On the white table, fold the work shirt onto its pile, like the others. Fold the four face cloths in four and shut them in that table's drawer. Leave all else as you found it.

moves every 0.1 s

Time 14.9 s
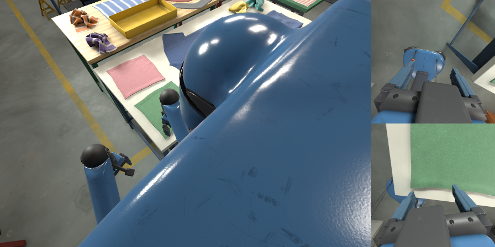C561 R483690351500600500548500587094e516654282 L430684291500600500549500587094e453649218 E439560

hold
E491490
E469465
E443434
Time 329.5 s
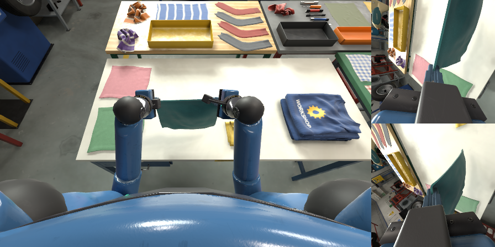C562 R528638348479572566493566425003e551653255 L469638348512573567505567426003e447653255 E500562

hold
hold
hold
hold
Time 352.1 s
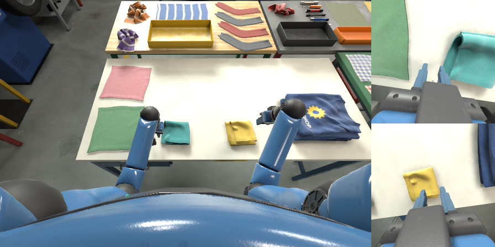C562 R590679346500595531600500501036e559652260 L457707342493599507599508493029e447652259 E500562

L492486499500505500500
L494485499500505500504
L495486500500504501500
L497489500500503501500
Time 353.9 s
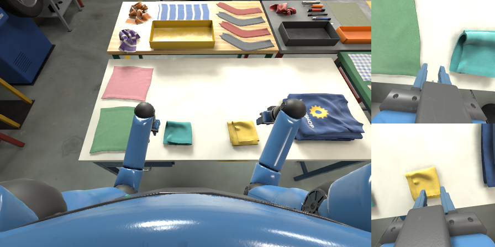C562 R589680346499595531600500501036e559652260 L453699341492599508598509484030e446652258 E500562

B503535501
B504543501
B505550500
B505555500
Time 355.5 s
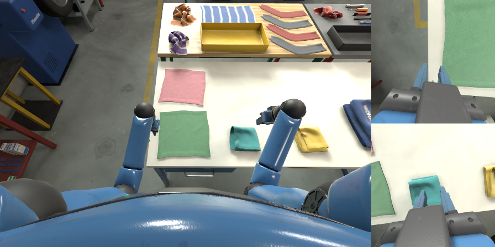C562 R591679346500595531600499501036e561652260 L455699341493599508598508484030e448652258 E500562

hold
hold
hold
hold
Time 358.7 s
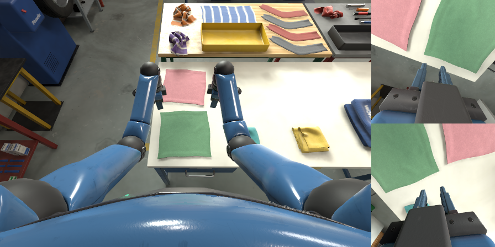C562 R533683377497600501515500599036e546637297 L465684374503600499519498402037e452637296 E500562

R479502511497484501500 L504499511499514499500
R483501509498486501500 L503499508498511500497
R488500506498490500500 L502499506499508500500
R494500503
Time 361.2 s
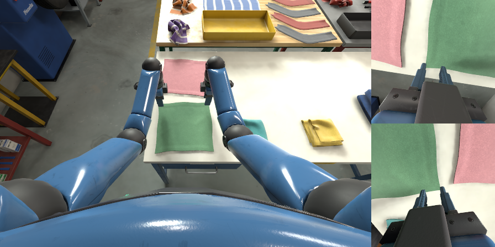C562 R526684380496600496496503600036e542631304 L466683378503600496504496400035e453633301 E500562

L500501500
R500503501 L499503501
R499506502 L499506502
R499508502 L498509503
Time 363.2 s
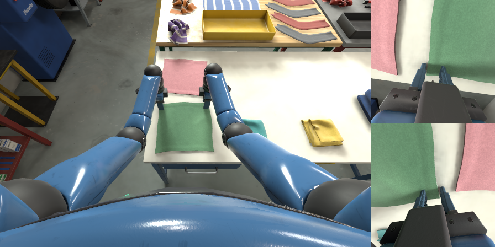C562 R525694381496600496496504600036e542630305 L465694379503600496504496400036e453633302 E500562

hold
hold
L500501500
L500502500
R500501499 L500502500
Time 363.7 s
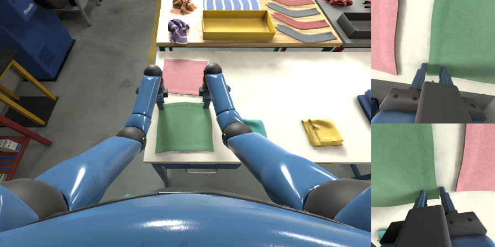C562 R525694381496600496496504600036e542630305 L465694379503600496504496400036e453633302 E500562

L500502500
R500501500
R500501500500500500483 L500503500500500500490
L500503500500500500490
L500502499500500500482
hold
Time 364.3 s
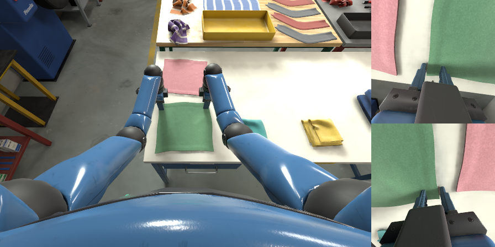C562 R525694381497600496496503600034e542630305 L465694379503600496504496400035e453632303 E500562

hold
R500502501501500500497
L500503501
R500501501
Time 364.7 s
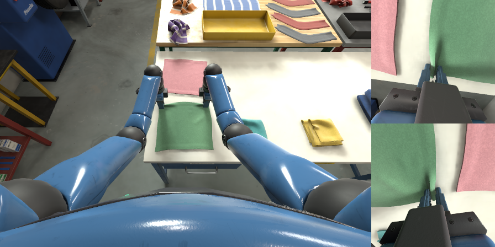C562 R525694382497600497496503600017e542630305 L466694379503600496504496400018e453632303 E500562

R500501501500500500492 L500503500501500500491
R500502501500500500492 L500503500501500500491
R500502501500500500495 L499503500500500500495
L499503500500500500495
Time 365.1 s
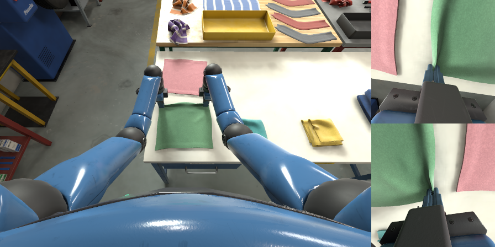C562 R525694381497600497496503600005e542630305 L465694379503600497504497400005e453633302 E500562

hold
hold
R500501501
L500503500500500500490
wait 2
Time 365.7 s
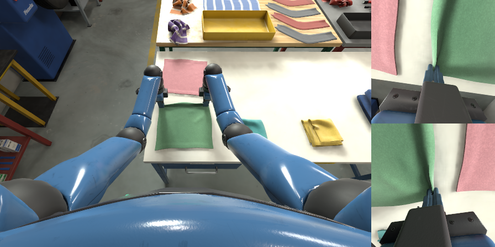C562 R525694381497600497496503600005e542630305 L465694379503600497504497400004e453633302 E500562

R500494500 L499497499500500499500
R500487498501500501500 L499489498501500498500
R500479495502500502500 L500480495501500498500
R501473491503500503500 L500474490502500498500
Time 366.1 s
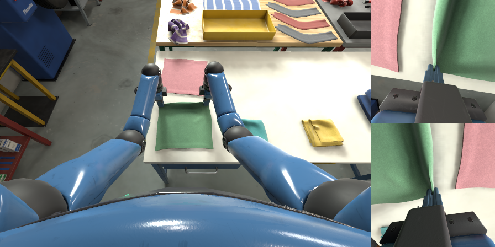C562 R525690380496600498496502600005e542633302 L465691378505600498504498400004e452635299 E500562

R501473487503500502500 L500473487503500498500
R500476485504500501500 L500475484504500499500
R500478482505500500500 L500478481504500500500
R500480478505500500500 L501481478505500500500
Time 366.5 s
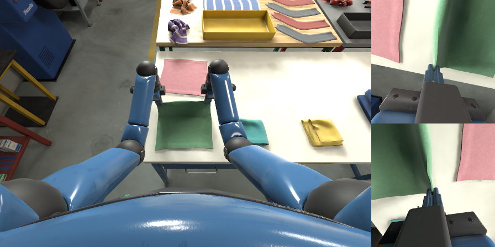C562 R525679375493600504497496600005e544638294 L465679372507600504504503400004e451640292 E500562

R500484476505500500500 L501484477506500500500
R500487475506500500500 L501486475506500500500
R500489474506500500500 L501489473506500500500
R501491473507500500500 L501491473507500500500
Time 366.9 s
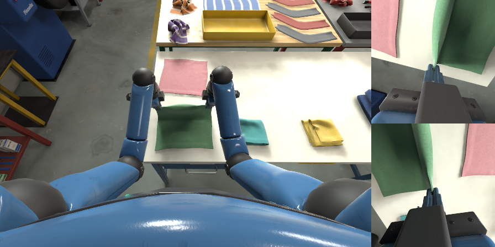C562 R526671362493599514497486599005e545645282 L466671360507599514504514401004e450646280 E500562

R501494473507500500500 L500494473507499500500
R500498472507500500500 L500498472507499500500
R500501472508500500500 L501501472508500500500
R501503472508501500500 L501503472508500500500
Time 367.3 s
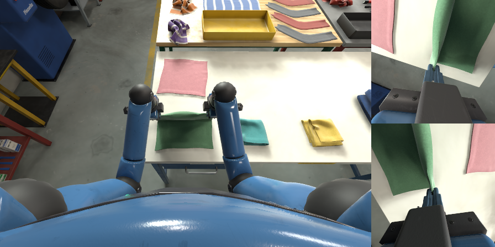C562 R526670351493597524497476597005e547651266 L466670349507597524505524403004e448651263 E500562

R501505472508501500500 L501505472508500500500
R500507474508500500500 L501507473508500500500
R501511475508500500500 L501511475508500500500
R500515476508500500500 L500515476508500500500
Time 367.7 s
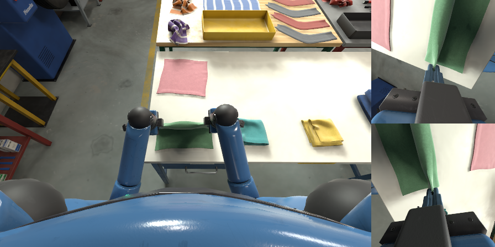C562 R526673338493593537498463593005e552653247 L467673336507593537505537407004e445653244 E500562

R500518480508500500500 L500518479508500499500
R500521483508500500500 L501521483508500499500
R501524487508500500500 L501523487508499500500
R500525490507500500500 L500525490507499500500
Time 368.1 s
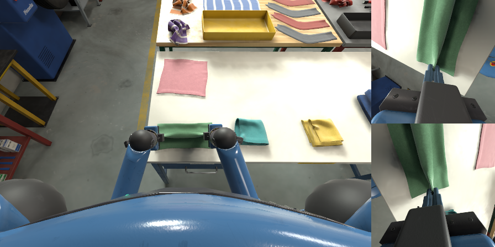C562 R527683330493588548498452588005e559652230 L467683328507588548505547412004e439651226 E500562

R500522493505500500500 L500522493505500500500
R500517496503500501500 L500516496504500500500
R500509499502500501500 L500509499
hold
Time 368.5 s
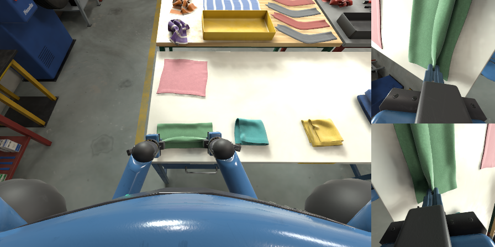C562 R526690328493585553498447585005e562650224 L467690326507585553506552415004e436649220 E500562

L500500500
hold
R500499500500500500515 L500500500500500500515
R500499499497501499505 L500500499497500500505
R500499498494501499516 L500499498494500500516
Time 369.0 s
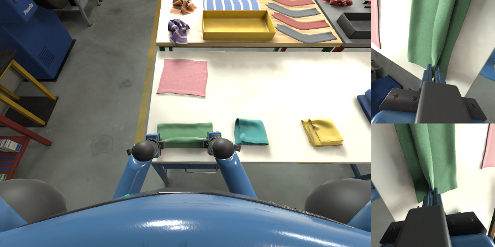C562 R526690328494586550498450586005e561651225 L467690325507586550506549413017e436650221 E500562

R500499495490500500500 L500499495490501501500
R500499491486500500513 L500499491487501501504
R500499487485500499500 L500498487486500501500
R500499485486499498513 L500498484486500501515
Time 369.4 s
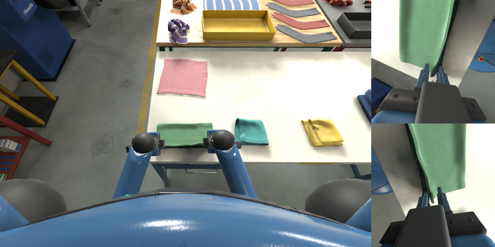C562 R527689323495595532498468595025e558652231 L467689320506594532504532405024e439651226 E500562

R500496486489499499500 L500496486488499501500
R500493489492500499500 L500494489491499501500
R500489492494500499500 L500489492494499501500
R500485494495500499500 L500485494495498501500
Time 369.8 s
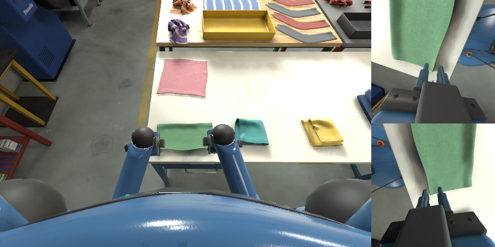C562 R527685319496598521497479598025e557653235 L467686316504598521506520402024e440652231 E500562

R500485496496500499500 L500485496496498501500
R499488498497500499504 L500488498498499500505
R499493499 L500493499499500500500
hold
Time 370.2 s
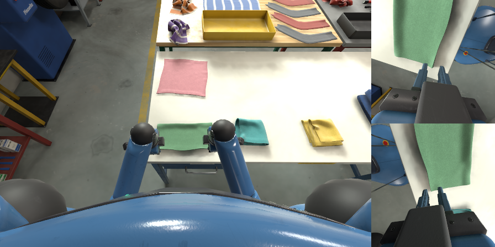C562 R526681318497598517497483598025e555653238 L467681315504598518507517402029e441652234 E500562

L500500500500500500497
R501500500500500500504
R500500500500500500497
R500500500
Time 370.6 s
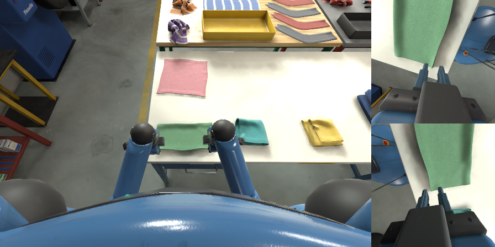C562 R526681318497598517497483598026e555653238 L467681315504598518507517402026e441652234 E500562

hold
hold
hold
R507497503 L505498502500496500500
R515493507501501500504 L512496504500491499505
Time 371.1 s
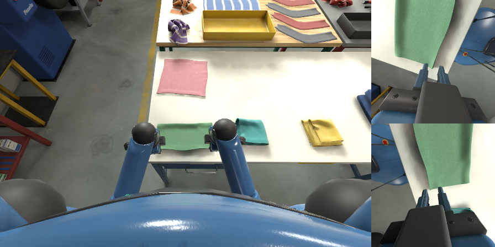C562 R528681318497598517497483598026e555653239 L468681316503598518509517402026e441653235 E500562

R523490511502501500500 L519495506501487498500
R529488514502501499500 L523494507501484497503
R531487515502501499500 L524493507501483497500
R531488516502501499500 L524494508501483497500
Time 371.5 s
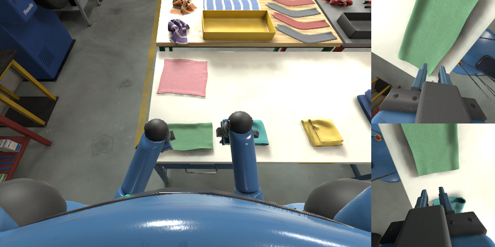C562 R539676324498598520498480598030e553653241 L477679318502598520532518407031e443653241 E500562

R530489516 L525495508501483497500
R529490516501501499500 L525495508502482497503
R528491517502501499500 L525496508502482497500
R527493517502501499500 L524497508501483497505
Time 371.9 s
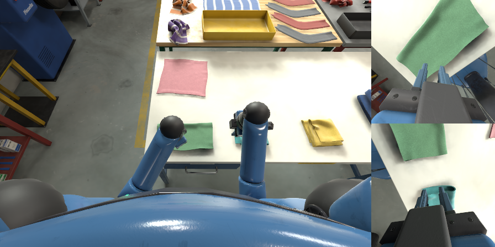C562 R554671332499597523499477597030e553653249 L490676322500597523560518422030e447653249 E500562

R527495518502501499500 L524499508500483497500
R526496519501501499505 L524500508500482497500
R525497519 L524500508499482498500
R524498518500501499503 L524500508498483499500
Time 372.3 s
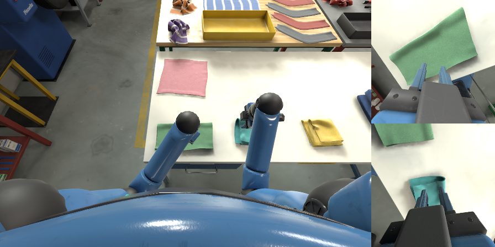C562 R566669341499597524500476597035e555652257 L500676326497598522579515441034e454652256 E500562

R524499519 L525501507498483499500
R524498520499501500500 L525501507497482499505
R523498520 L524502507497482499500
R522499520499501500500 L524503508497483499503
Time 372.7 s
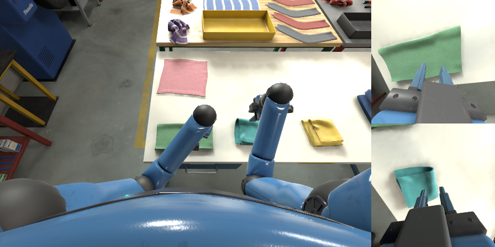C562 R576669350500597522501478597033e558650267 L511678329493598516593513465039e463649265 E500562

R522499521 L525503507497483499500
R521498522500501500503 L525503507498483499500
R520498522500501500500 L524505508498483500500
R519499521500501500500 L524505508498483499500
